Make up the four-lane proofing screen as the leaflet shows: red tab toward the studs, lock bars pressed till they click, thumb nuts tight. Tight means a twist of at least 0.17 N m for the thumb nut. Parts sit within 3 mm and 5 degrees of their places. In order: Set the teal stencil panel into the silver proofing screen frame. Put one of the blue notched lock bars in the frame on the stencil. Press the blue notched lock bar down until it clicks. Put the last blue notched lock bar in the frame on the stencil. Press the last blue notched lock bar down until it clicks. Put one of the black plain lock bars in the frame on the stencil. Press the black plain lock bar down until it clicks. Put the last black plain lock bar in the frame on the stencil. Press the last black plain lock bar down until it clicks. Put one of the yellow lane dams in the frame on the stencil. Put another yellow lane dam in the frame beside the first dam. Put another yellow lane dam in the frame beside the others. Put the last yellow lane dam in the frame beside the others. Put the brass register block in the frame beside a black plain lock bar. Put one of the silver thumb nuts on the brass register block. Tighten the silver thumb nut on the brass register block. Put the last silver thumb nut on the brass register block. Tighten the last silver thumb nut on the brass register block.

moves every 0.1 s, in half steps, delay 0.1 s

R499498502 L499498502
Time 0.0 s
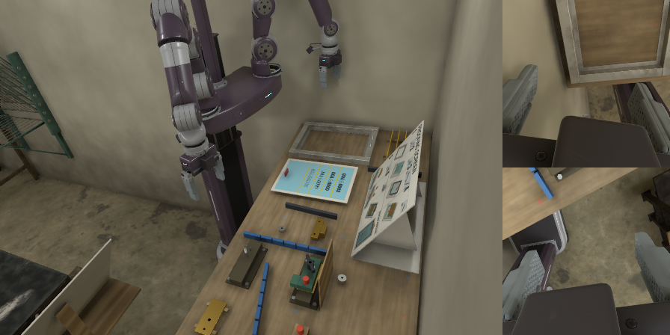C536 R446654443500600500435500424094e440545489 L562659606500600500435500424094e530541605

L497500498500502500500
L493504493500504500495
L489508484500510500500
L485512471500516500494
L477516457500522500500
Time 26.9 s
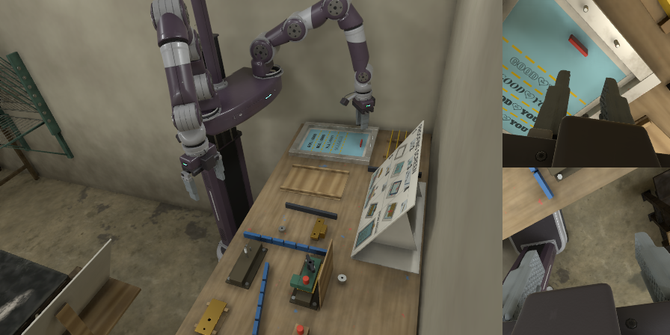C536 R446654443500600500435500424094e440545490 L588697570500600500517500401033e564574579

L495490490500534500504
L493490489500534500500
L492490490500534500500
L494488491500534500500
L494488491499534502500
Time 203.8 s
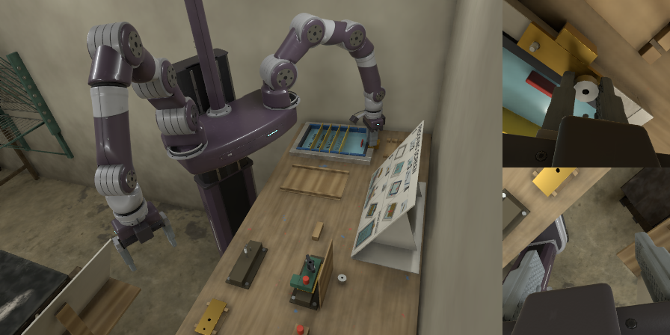C536 R418653385500600500419500442094e424543430 L597715563500600500503500400024e569594552

L497498501500578500500
L497498501500578500500
L497498501500578500500
L497498501498578499500
L497498501498578499500
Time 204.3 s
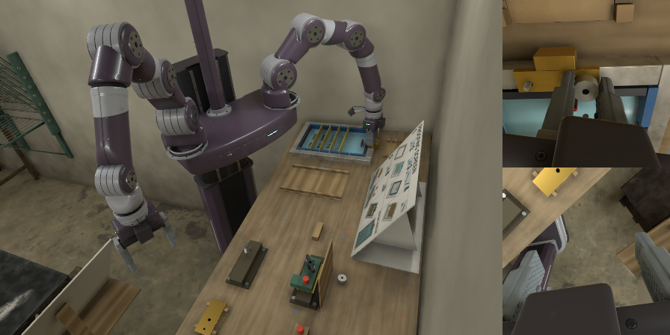C536 R418654385500600500419500442094e424543430 L597715563500600500435500424024e569594553

L498498499500580500500
L498498499500580500500
L498498499500578500500
L499498502500578500500
L499498502500578500500
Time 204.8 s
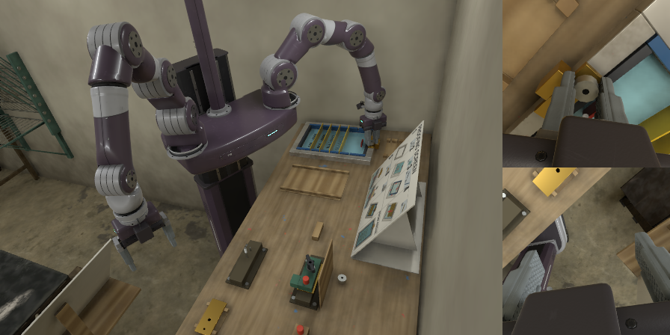C536 R418653385500600500419500442094e424543430 L597715563499600499401499489024e569594553

L499498502500578500500
L499498502498580499500
L499498502498580499500
L499498502501566498500
L499498502501534498500
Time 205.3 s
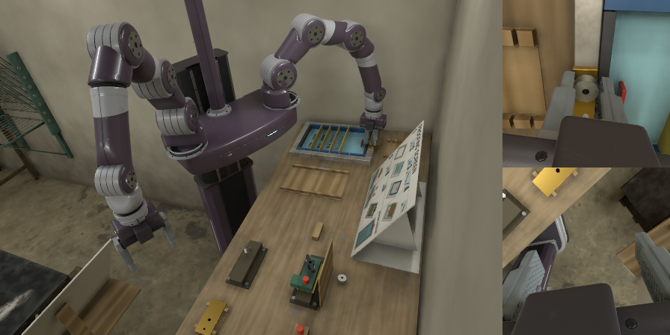C536 R418654385500600500419500442094e424543430 L597715563499600499419500559024e569595553

L499498502500510500500
hold
hold
L499498502500500500515
L499498502500500500514
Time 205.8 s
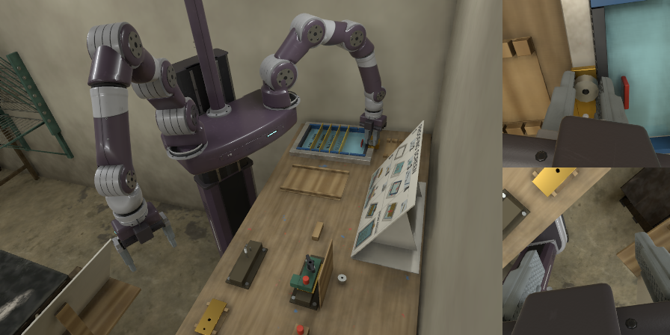C536 R418654385500600500419500442094e424543430 L597715563499600499425500566024e569595553

hold
hold
hold
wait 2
L498498499500482500500
L498498499500436500500
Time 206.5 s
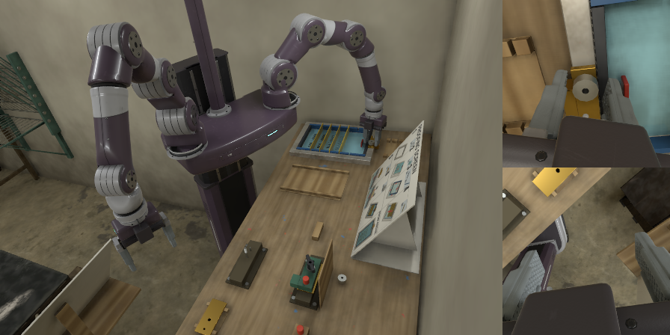C536 R418654385500600500419500442094e424543430 L597715563499600499424500565038e569595553

L498498499500396500500
L498500499500384500500
L497500501500382500500
L497498501502382501500
L500498500502382501500
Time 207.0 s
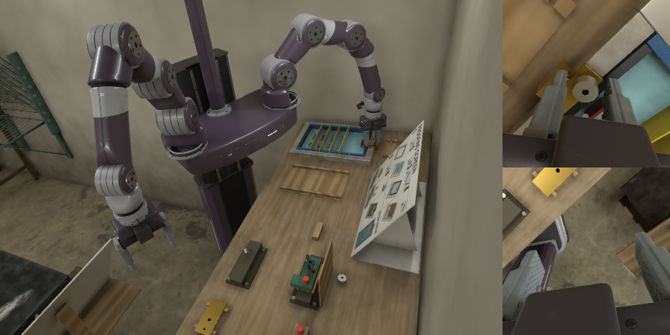C536 R418654385500600500419500442094e424543430 L597715563500600499404500473038e570594553

L500498500500382500500
L499498502500382500500
L499498502500382500500
L498498499500382500500
L498498499500382500500
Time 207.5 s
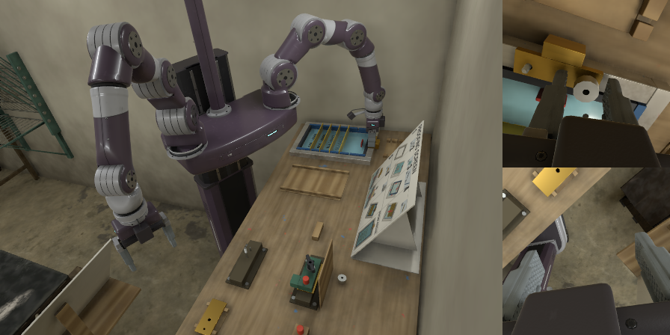C536 R418654385500600500419500442094e424543430 L597715563500600500482500402038e570594553

L499498502500382500500
L497500501500380500500
L497500501500400500500
L498498499500446500500
hold
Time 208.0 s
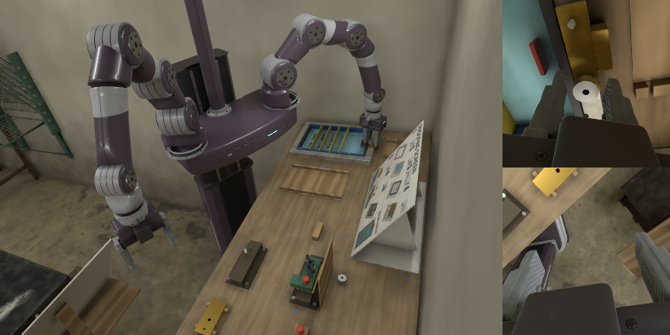C536 R418654385500600500419500442094e424543430 L597715563500600500573500432038e570594553

hold
hold
L499500502
hold
hold
hold
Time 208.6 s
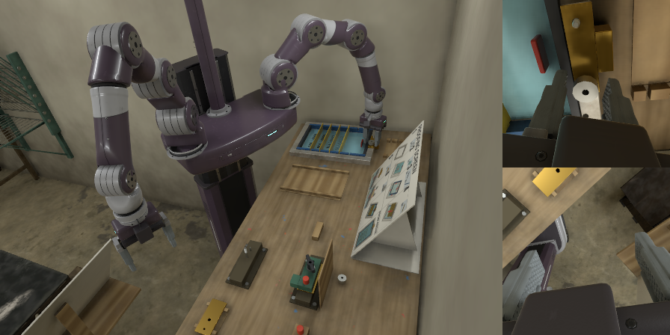C536 R418654385500600500419500442094e424543430 L597715563500600500575500434038e570594553

L498498499500500500493
hold
L499498502500500500493
L499498502
L499498502498500499493
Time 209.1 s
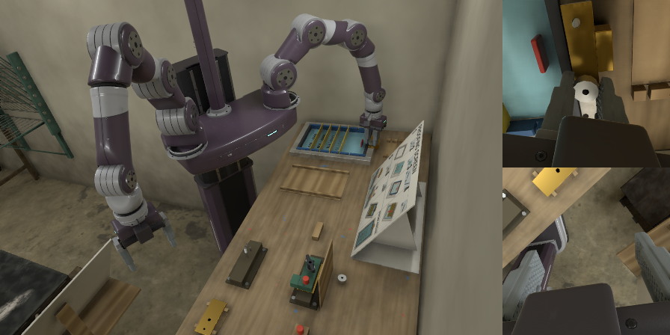C536 R418654385500600500419500442094e424543430 L597715563500600500575500434025e570594553

hold
hold
hold
L498498499
hold
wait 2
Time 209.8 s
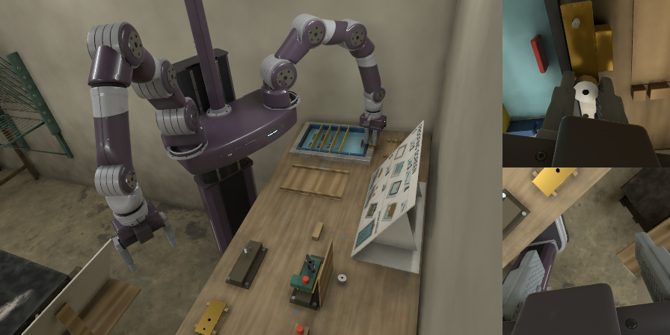C536 R418653385500600500419500442094e424543430 L597715563500600500575500434024e570594553

L500498500500512500500
L500498500500542500500
L500498500500568500500
L497498501500578500500
L497498501500578500500
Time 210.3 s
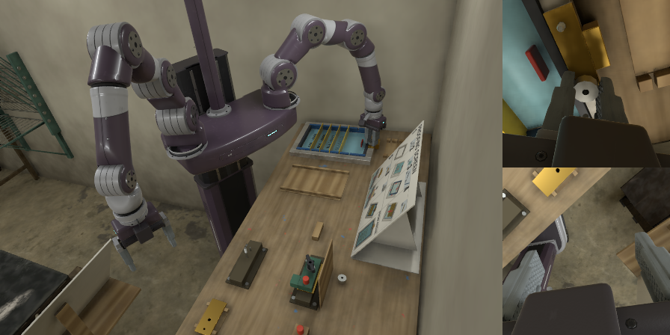C536 R418654385500600500419500442094e424543430 L597715563500600500553500415024e570594553

L498498499500578500500
L498498499498578499500
L498498499498578499500
L497498501500578500500
L497498501500578500500
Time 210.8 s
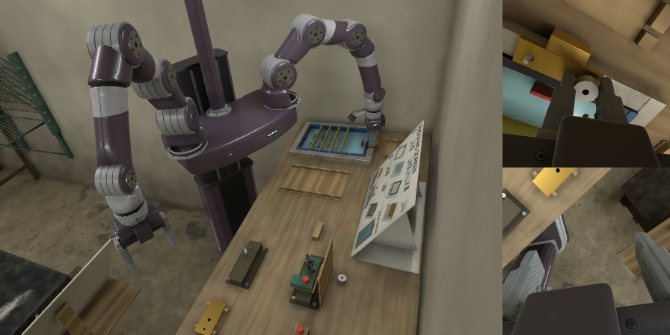C536 R418653385500600500419500442094e424543430 L597715563500600499474499403024e570594553

L497498501500580500500
L497498501500580500500
L497498501498578499500
L498498499498578499500
L497498501500578500500
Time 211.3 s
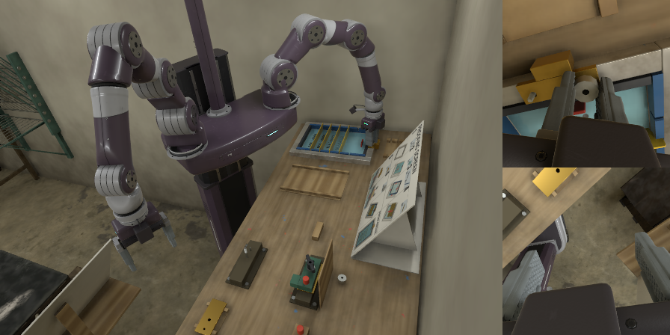C536 R418654385500600500419500442094e424543430 L597715563500600499419499441024e570594553

L498498499501578498500
L498498499501578498500
L498498499500580500500
L499498502500580500500
L499498502500578500500
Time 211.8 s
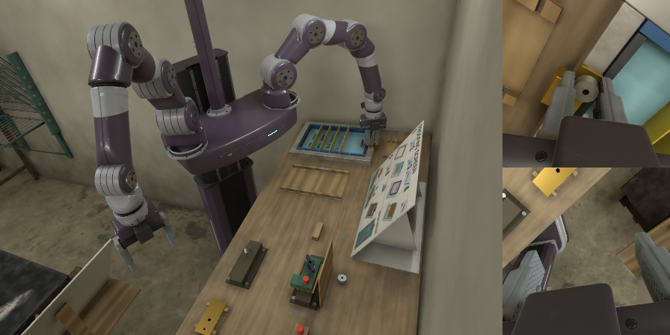C536 R418653385500600500419500442094e424543430 L597715563499600499401499512024e570594553

L499498502498578499500
L499498502498566499500
L499498502500536500500
hold
hold
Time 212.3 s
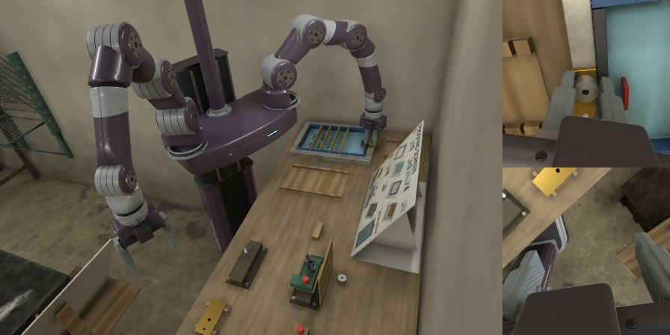C536 R418654385500600500419500442094e424543430 L597715563499600499425500566024e570594553

L499498502500500500514
hold
hold
hold
hold
L498498499500482500500
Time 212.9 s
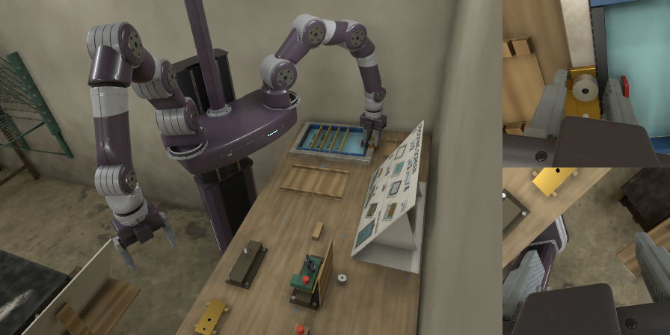C536 R418654385500600500419500442094e424543430 L597715563499600499425500566038e570594553

L498498499500436500500
L498498499500398500500
L498500499500382500500
L498500499500382500500
L499498502500382500500
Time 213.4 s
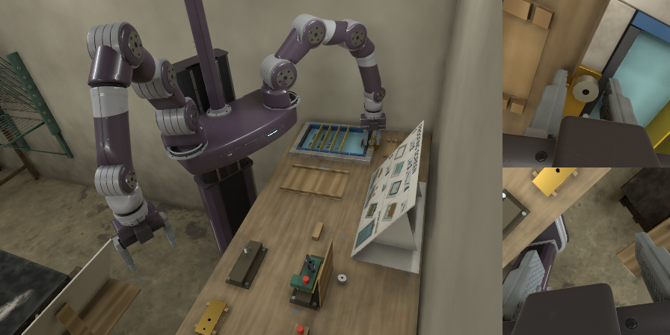C536 R418654385500600500419500442094e424543430 L597715563500600499400500507038e570594553

L499498502502382501500
L500498500502382501500
L500498500500382500500
L497498501500382500500
L497498501500382500500
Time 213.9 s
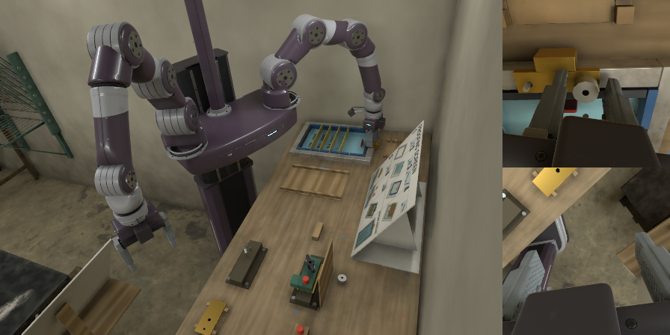C536 R418654385500600500419500442094e424543430 L597715563501600500451500413038e571594553

L497498501500380500500
L499498502500380500500
L500498500500382500500
L500498500500402500500
L499498502498446499500
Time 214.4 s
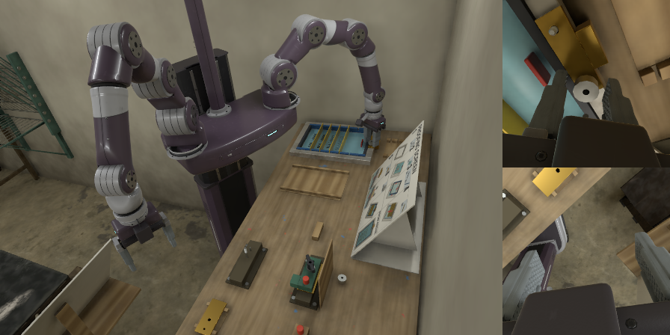C536 R418654385500600500419500442094e424543430 L597715563500600501557500418038e571594553

hold
hold
L498498499
hold
hold
L497500501500500500493
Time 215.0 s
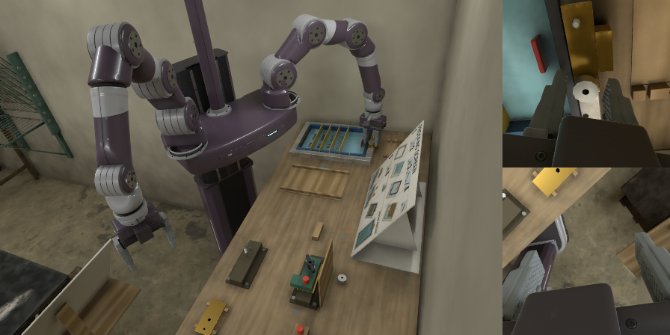C536 R418654385500600500419500442094e424543430 L597715563501600500575500434038e571594553

hold
L500498500500500500493
L500498500
L499498502500500500493
hold
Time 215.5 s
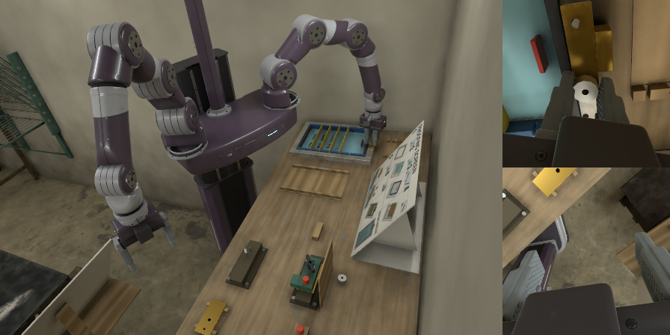C536 R418654385500600500419500442094e424543430 L597715563500600500575500434025e571594553

hold
hold
L497498501500500500493
L498498499500500500504
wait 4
L497498501500512500500
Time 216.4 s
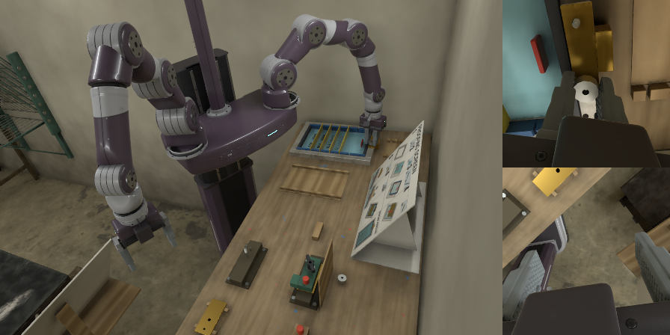C536 R418654385500600500419500442094e424543430 L597715563500600500575500434024e571594553

L497498501500542500500
L497498501500568500500
L497498501500578500500
L498498499500578500500
L498498499500578500500
